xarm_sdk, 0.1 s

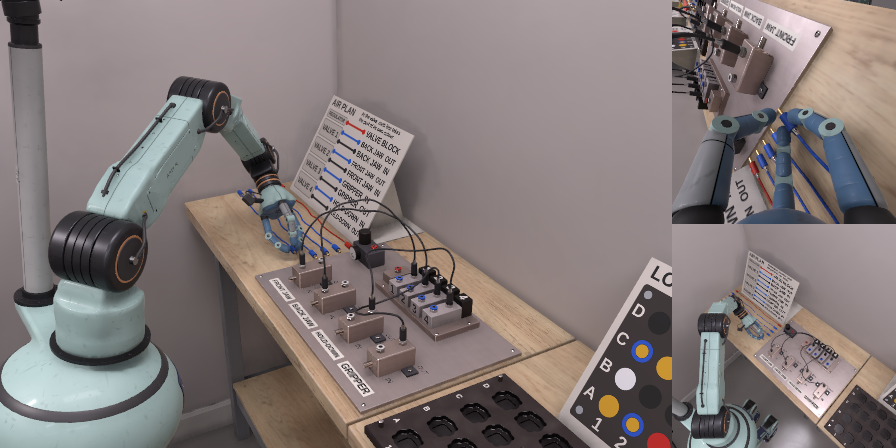R 443 167 31, -13 -77 -63, 10 62 -78, 16, tips 0 -19 147, 12 6 148, -13 7 148. Camera -279 -1015 755, 53 73 -44, 81 -59 -2
arm.set_servo_cartesian([442.5, 166.7, 31.3, -128.7, -0.2, 170.8])
arm.set_gripper_position(94)
arm.move_thumb(0.0, -19.0, 146.8)
arm.move_index(12.4, 6.1, 148.3)
arm.move_middle(-13.0, 6.9, 148.4)

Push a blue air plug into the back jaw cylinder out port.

arm.set_servo_cartesian([441.8, 167.5, 36.7, -128.7, -0.2, 170.8])
arm.set_gripper_position(69)
arm.move_thumb(0.0, -19.1, 146.2)
arm.move_index(9.2, 6.1, 147.2)
arm.move_middle(-9.8, 6.5, 147.2)
